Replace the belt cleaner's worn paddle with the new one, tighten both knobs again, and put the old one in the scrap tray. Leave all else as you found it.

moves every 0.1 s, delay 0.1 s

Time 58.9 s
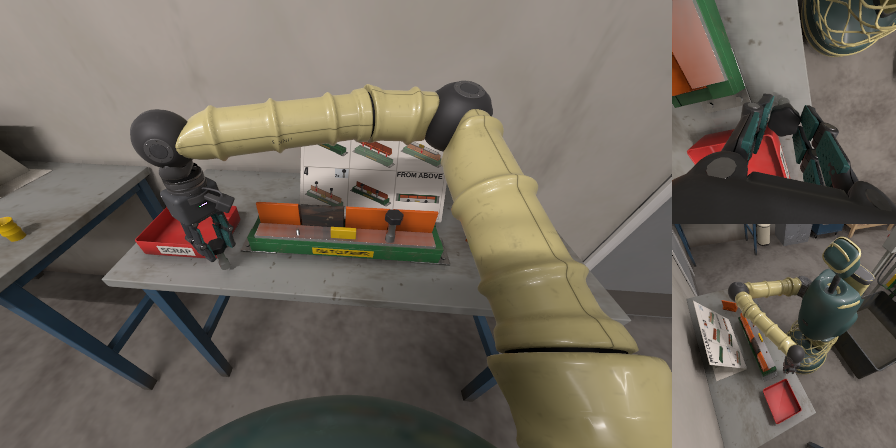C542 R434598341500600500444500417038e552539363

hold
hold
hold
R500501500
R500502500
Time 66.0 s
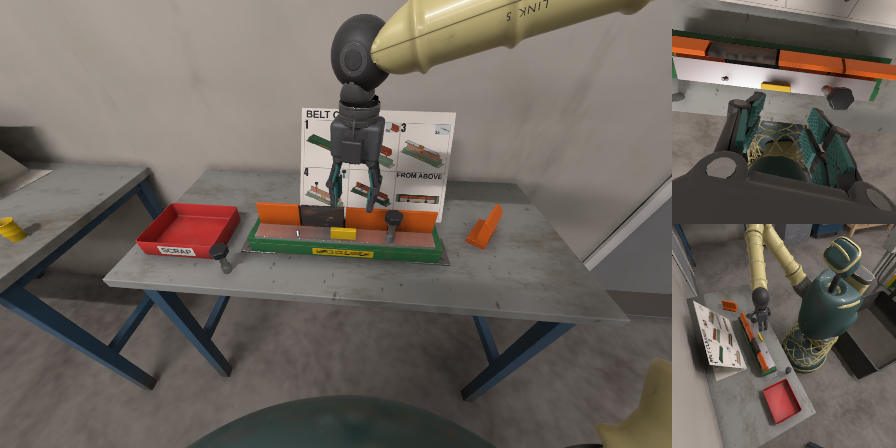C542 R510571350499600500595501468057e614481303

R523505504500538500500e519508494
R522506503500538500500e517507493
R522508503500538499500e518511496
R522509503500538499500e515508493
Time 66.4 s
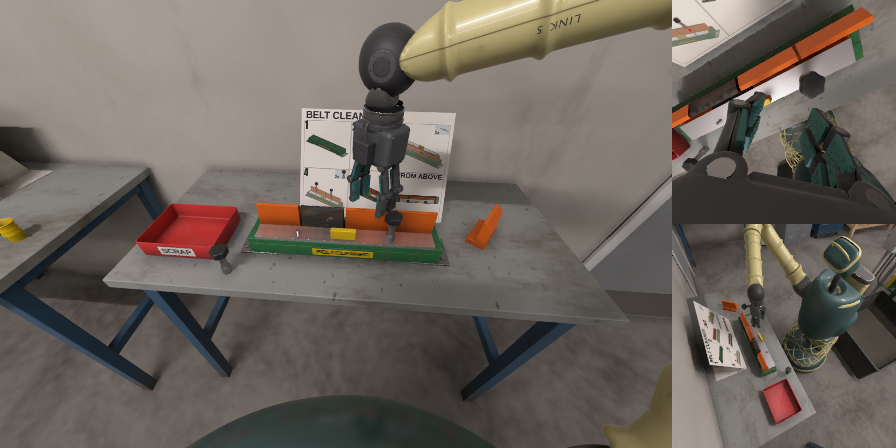C542 R520574351499600500562501421057e622484299

R522509504500537499500
R520506503500532499500
R516504502500527500500
R511503502500520500500
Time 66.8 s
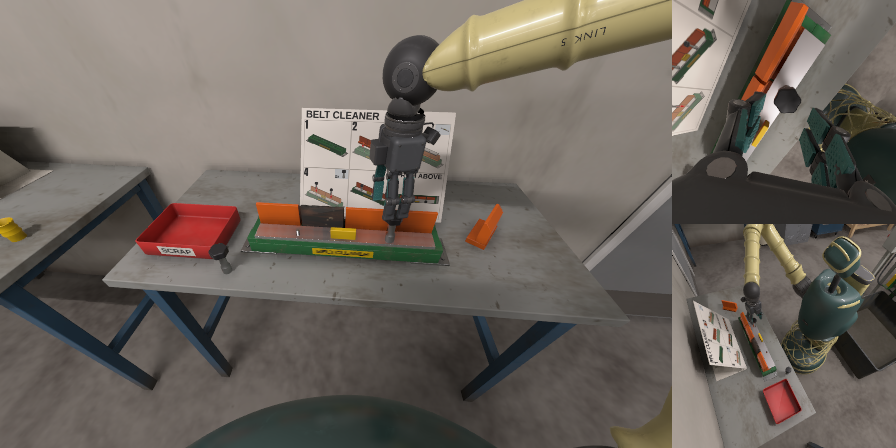C542 R529577352500600500515500401057e627484294

R507503502500512499500
R502502501500506499500
hold
hold
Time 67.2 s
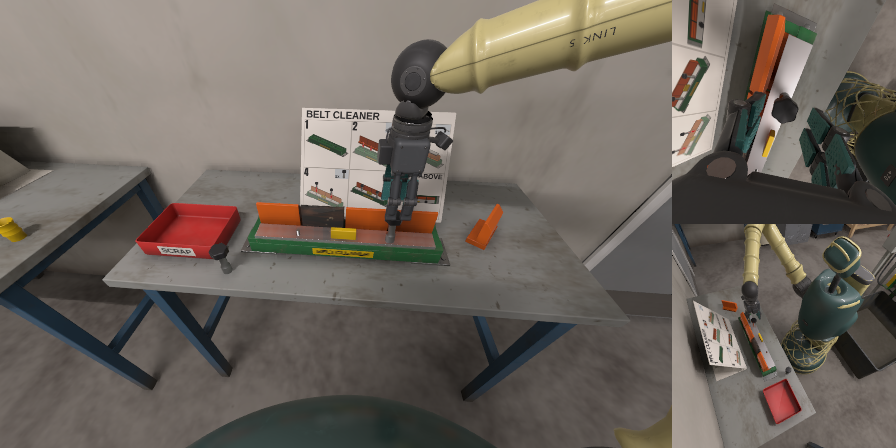C542 R531578353500600500498500400057e627482291

R500502500
R500505499
R500509499500499500500
R501512499e503505505
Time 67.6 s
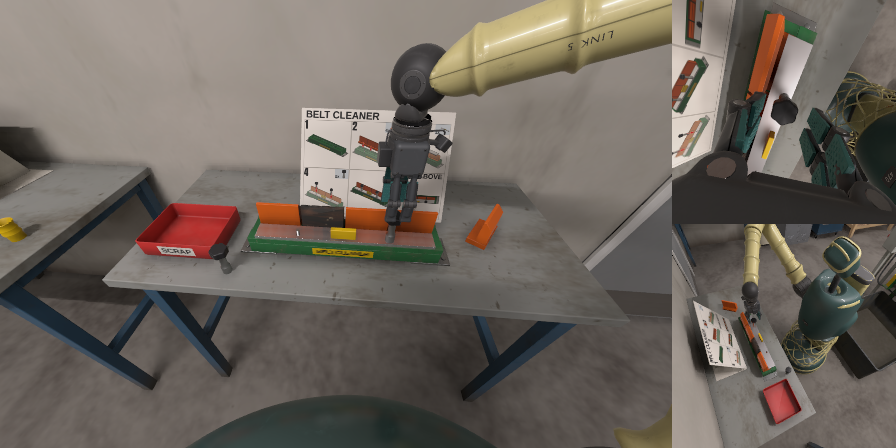C542 R531580353500600500498500400057e626482292

R501513499500499500500
R501513500
R500509500501499500500
R500506500
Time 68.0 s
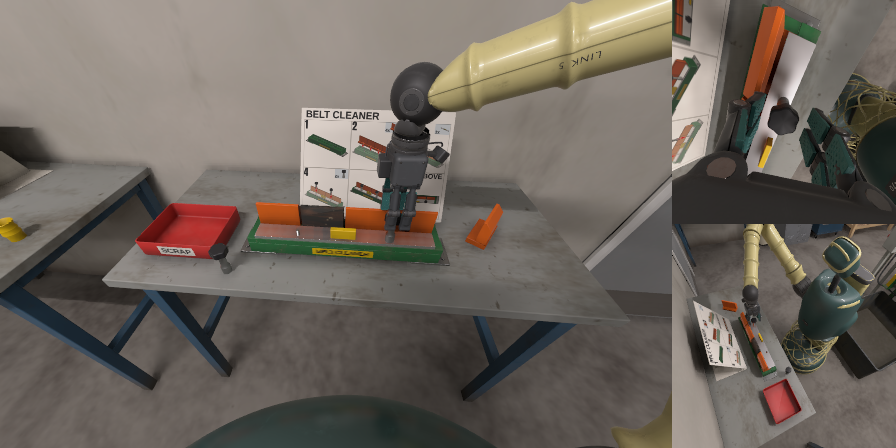C542 R532585352500600500499500400057e627484294

hold
hold
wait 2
R500500500500500500487
R499500500
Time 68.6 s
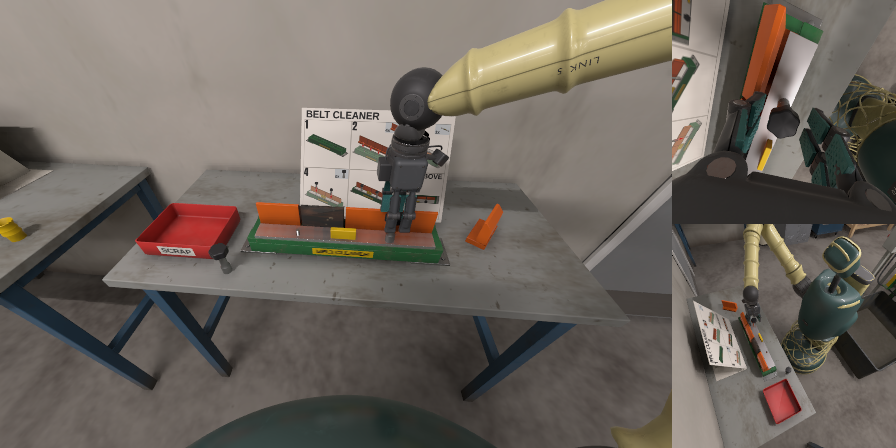C542 R532586352500600501500501400057e627484294

hold
hold
R500500499500500500460
R500500499500500500460
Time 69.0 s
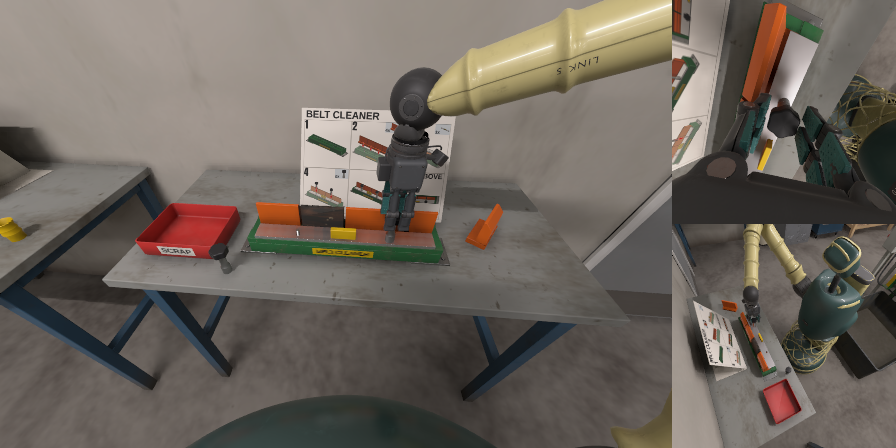C542 R532586352500600501500501400040e627484294

R500500499500500500490
R500500499499500500490
R500500499499500500490
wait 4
R500500499500492500500
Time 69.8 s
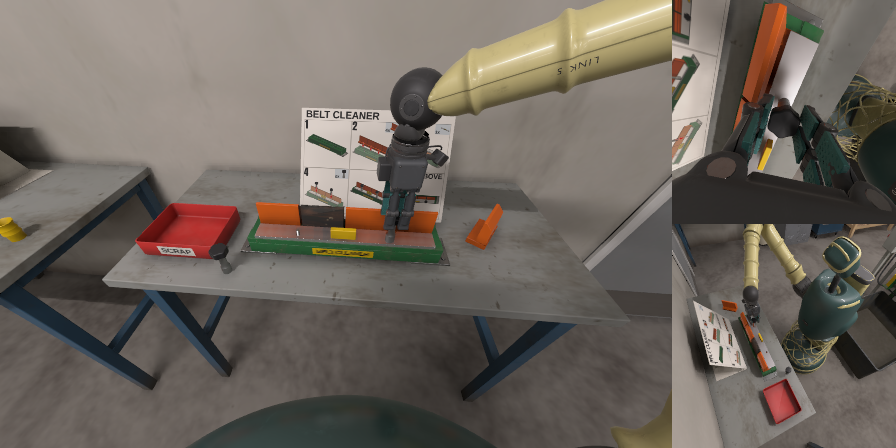C542 R532586352500600501500501400037e627484294

R500500499500485500500
R500500499500481500500
R500500499500481500500
R500499500500481500500
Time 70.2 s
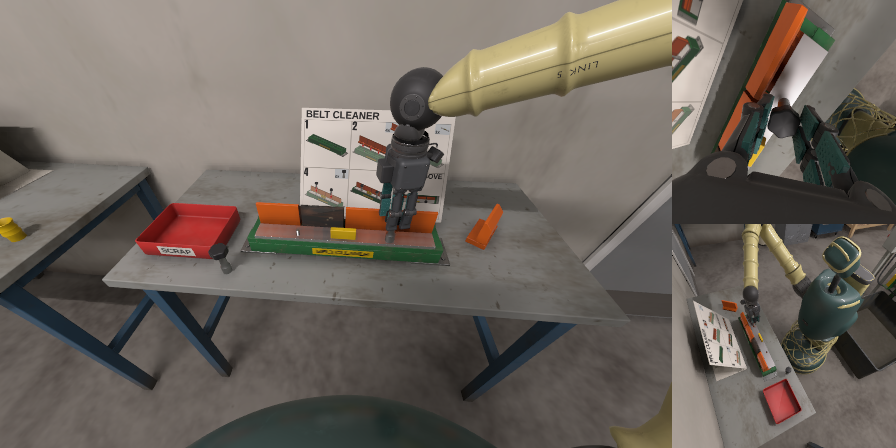C542 R532586353499600501525501403037e630488296

R500499500500481500500
R500499500500481500500e508512507
R500498500500479500500
R500498499500467500500
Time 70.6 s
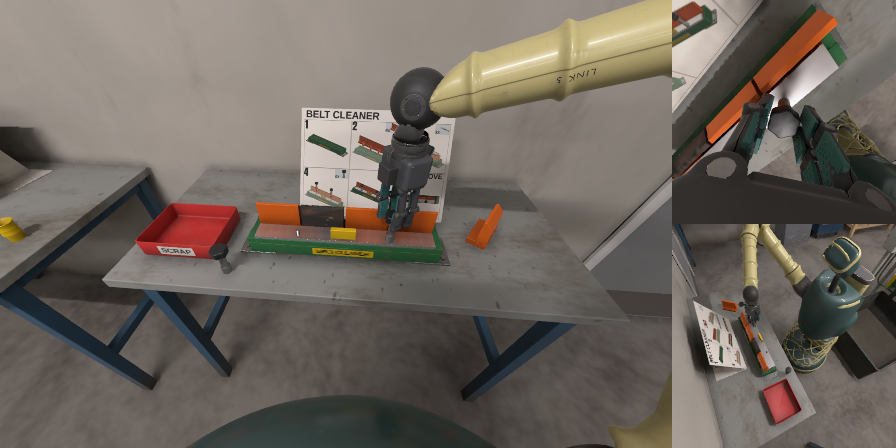C542 R532586353499600500548501412037e632491298

R500498499500455500500
R500498499500450500500
R499498499500448500500e513524514
R500498499500448500500
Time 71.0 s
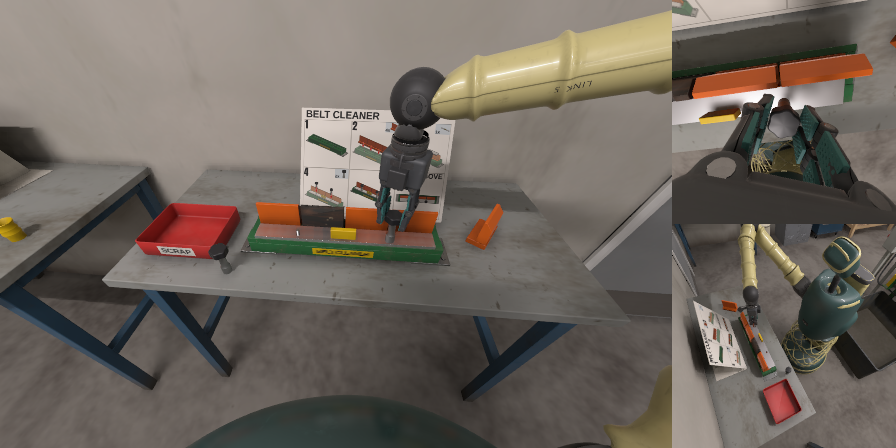C542 R532586353500600500592501460037e637499302

R500498499500448500500
R500498499500448500500
R500498499500448500500
R500498499500448500500e507519509
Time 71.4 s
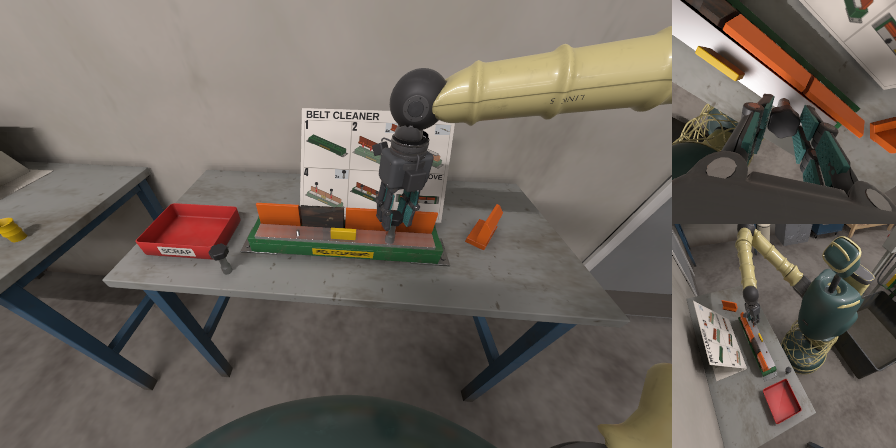C542 R532586353499600500593500537037e641508307

R500497499500448499500
R500497499500448499500
R500498499500449499500
R501498499500448500500e505517507
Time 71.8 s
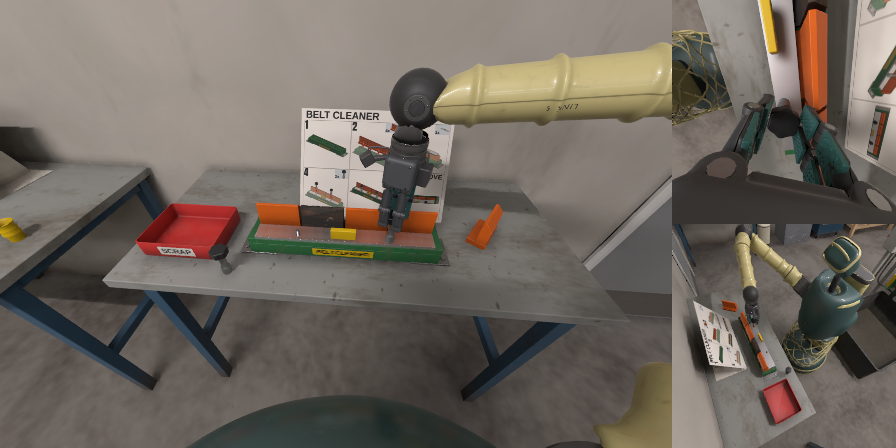C542 R531586353500600500541500591037e644516311

R501498499500448500500
R501498499500448500500
R501498500500448500500
R500498500500448500500e503515507
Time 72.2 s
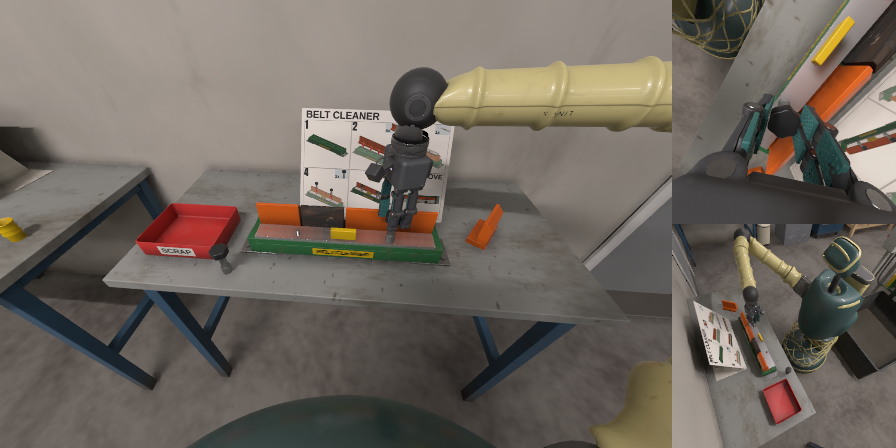C542 R531586353500600500465500594037e646522314

R500498499500448500500
R500498500500449500500
R500498500500448500500
R500498500500448500500
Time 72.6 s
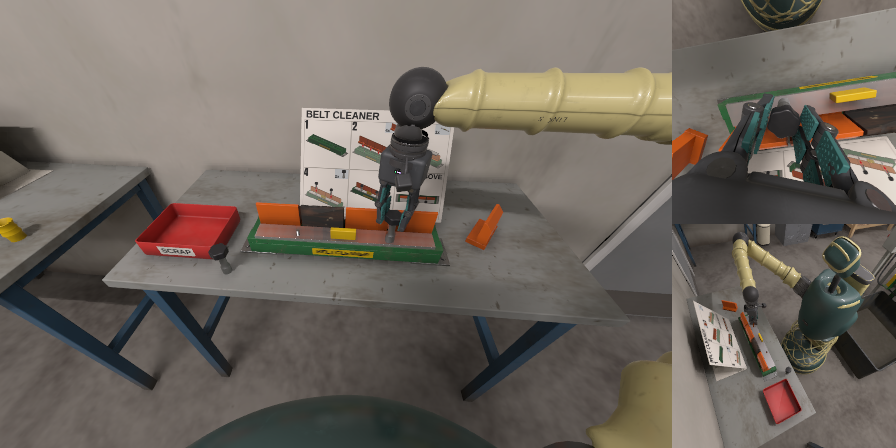C542 R531586353500600500409500542037e646528317

R500498500500449500500
R500498500500449500500e502514506
R500498500500452500500
R500498500500469500500
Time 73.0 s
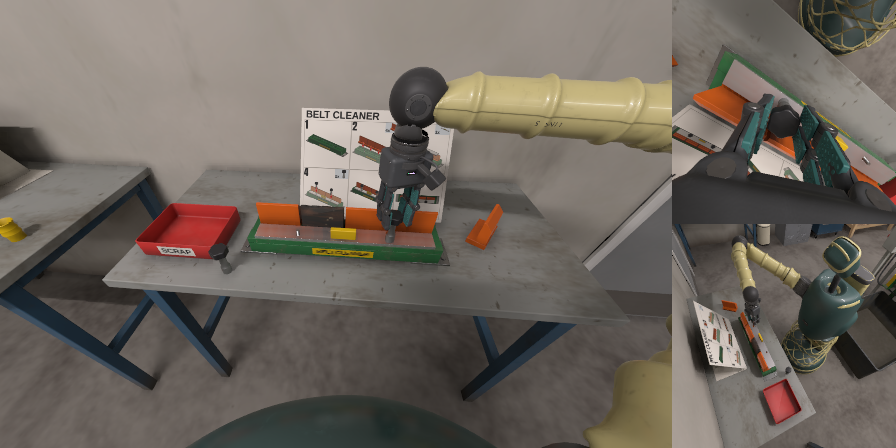C542 R531586352500600500409500459037e647534320

hold
hold
hold
R500498500500500500520
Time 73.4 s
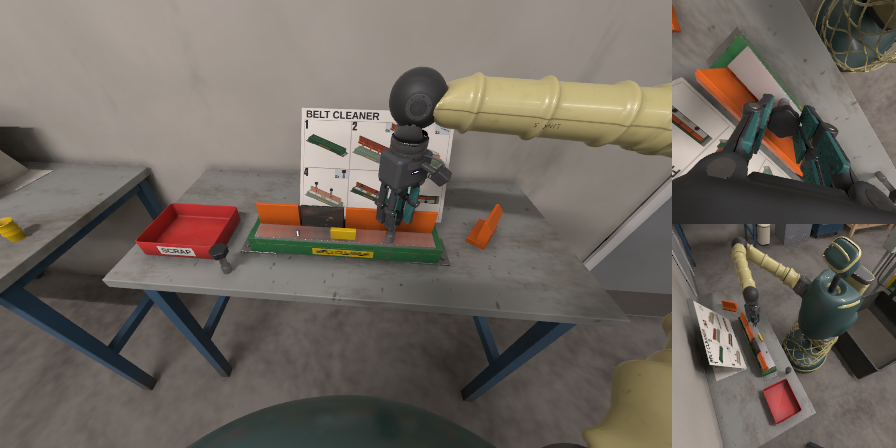C542 R531586352500600500413500450037e647535320

hold
hold
hold
R499501499500503500500
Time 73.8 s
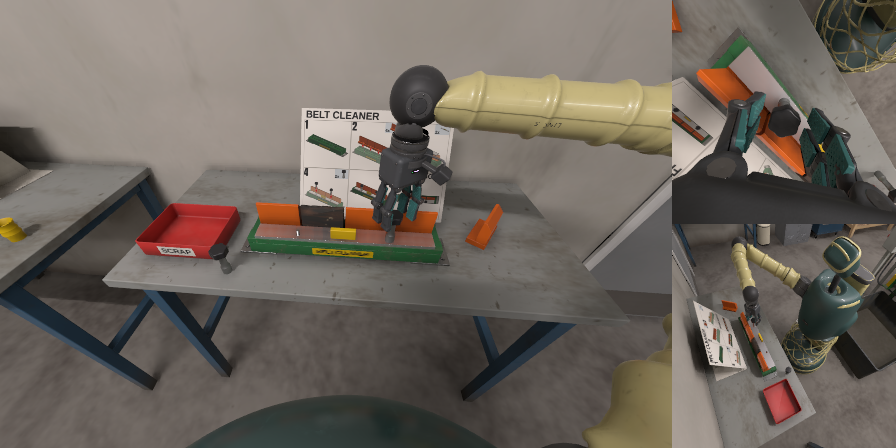C542 R531585352500600500413500450057e647535320

R499501499500509500500
R499501500500521500500
R500500500500538500500
R500500500500549500500
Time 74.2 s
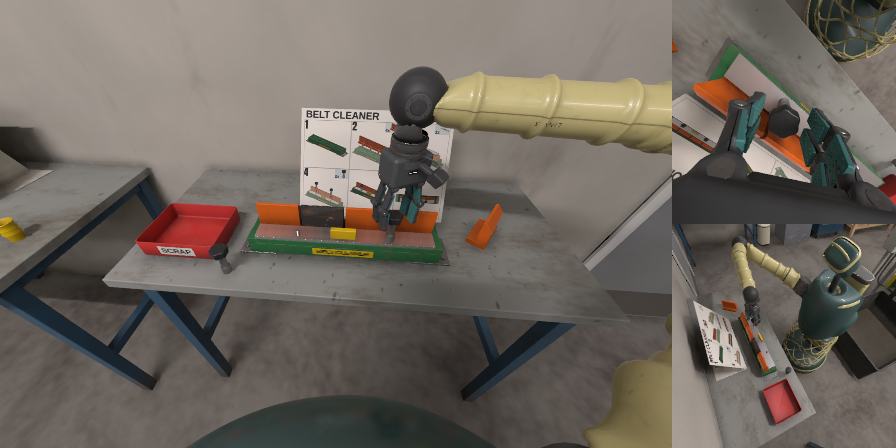C542 R531586352500600500404500472057e647534320

R500499499500552500500e499490495
R499499499500552500500
R500500500500552500500
R500500500500552500500
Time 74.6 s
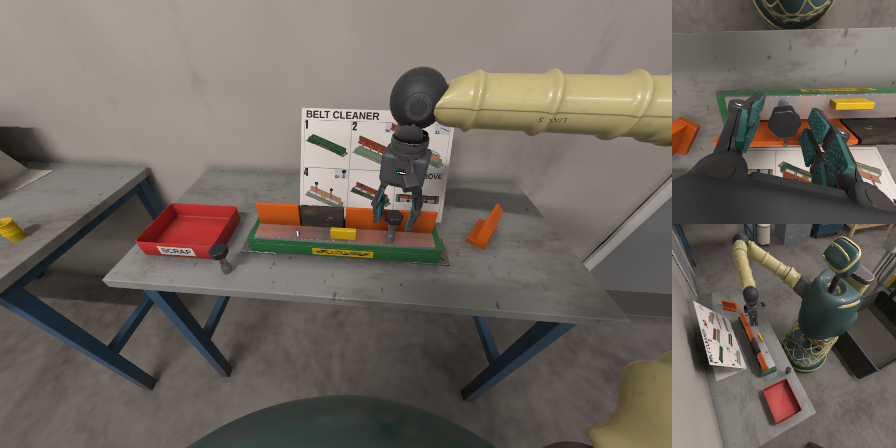C542 R531586353500600500412500547057e647529318

R500499500500552500500
R499499500500553500500e498489495
R499499499500553500500
R500500499500553500500
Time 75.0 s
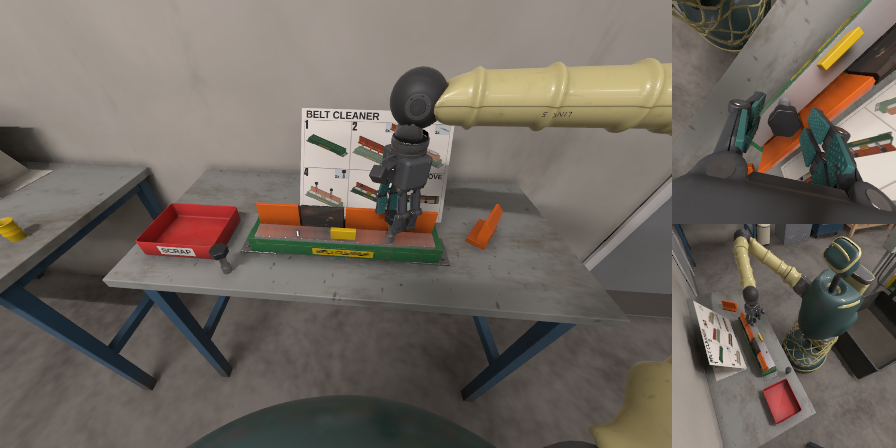C542 R531586353500600499481501598057e645522314

R499500500500552500500
R499500501500552500500
R499499501500552500500e496486494
R500499499500552500500
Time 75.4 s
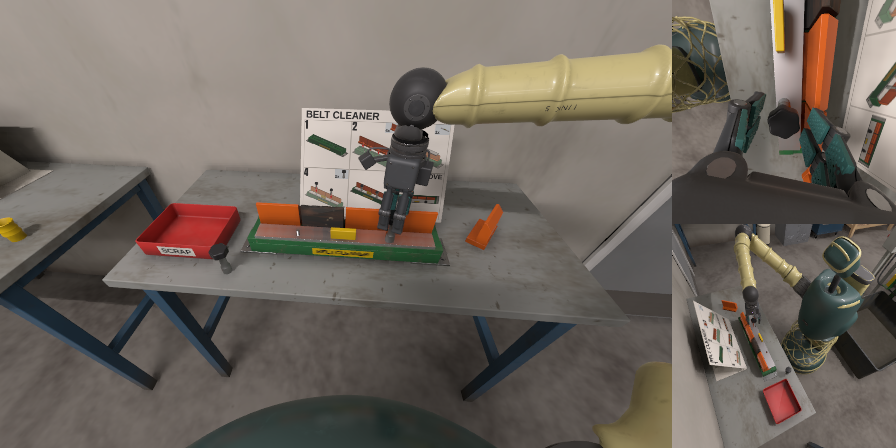C542 R532586354500600499548501587057e644517312

R500500499500552500500
R499499500500553499500
R499499500500552499500e492482491
R500499500500552500500
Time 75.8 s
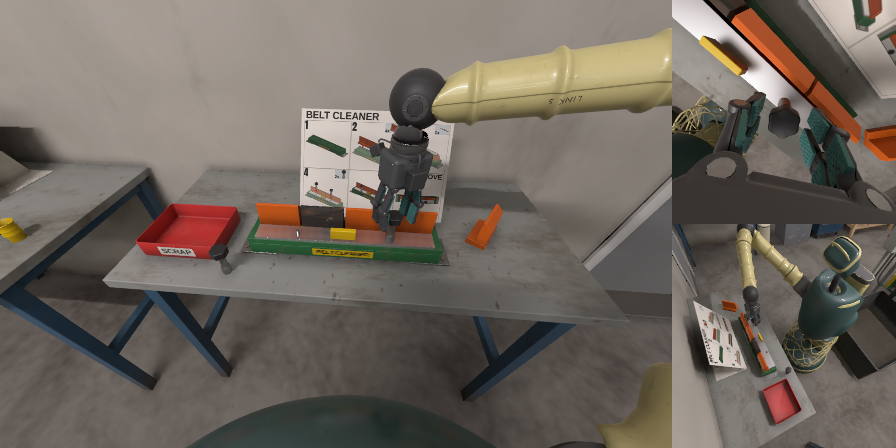C542 R532586353500600499596500528057e642509308

R500499500501552500500
R500499500500552500500
R499499499500553500500e490479490
R499499499500552500500
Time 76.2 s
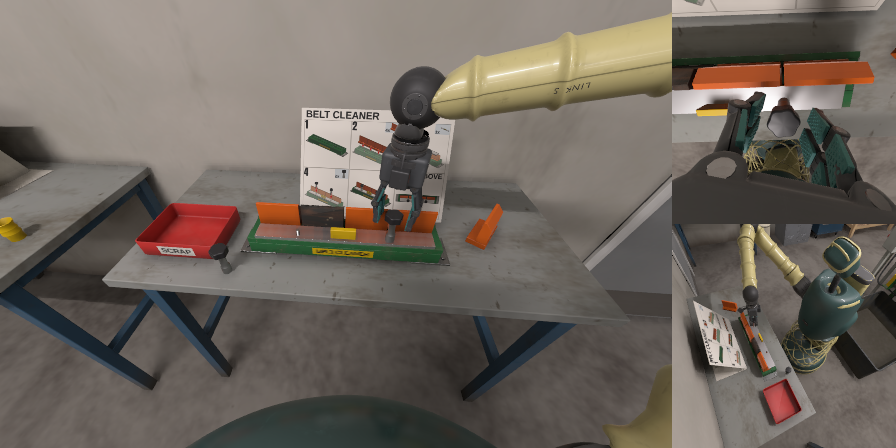C542 R532586353499600500587501451057e638501304

R499500499500552500500
R499500499500553499500
R499499500500552499500e481475485
R500499500500540500500
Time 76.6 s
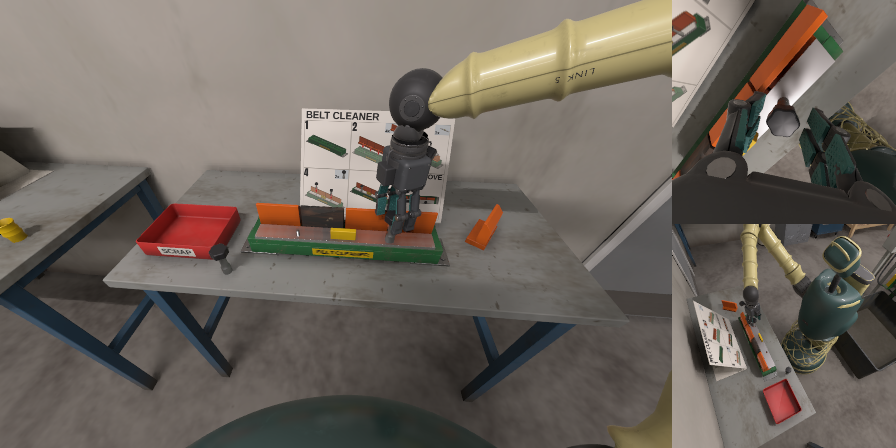C542 R532586352500600500526500404057e632490298

R500499500500520500500
R500499500
hold
R500500500500499500460
